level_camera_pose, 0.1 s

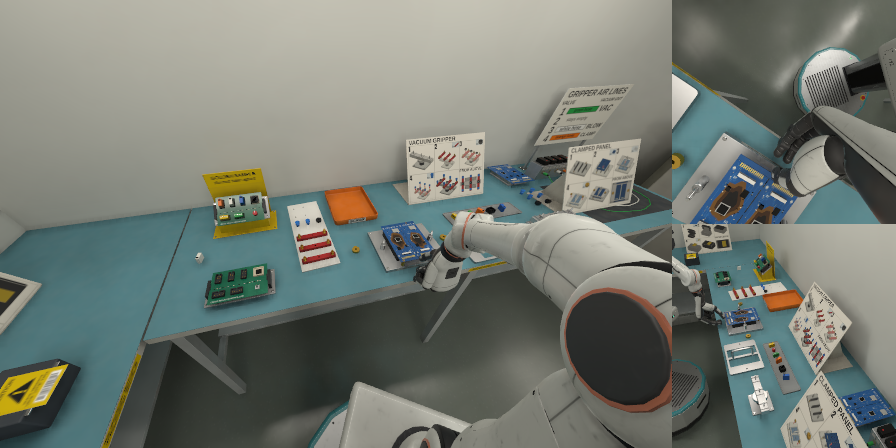R 305 622 479, -18 64 75, 15 77 -62, 16, tips 21 48 176, 34 85 178, 9 85 178, -14 57 94, -31 55 85. Base. Head 18 42. Camera 667, 0 67 74, 100 0 0
R576655370482564575515577438016t500500500i500500500m500500500r500500500l500500500 B500500500 E500500

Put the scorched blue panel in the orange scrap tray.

R576656372482564575515577438016t500500501m500500501r500499500
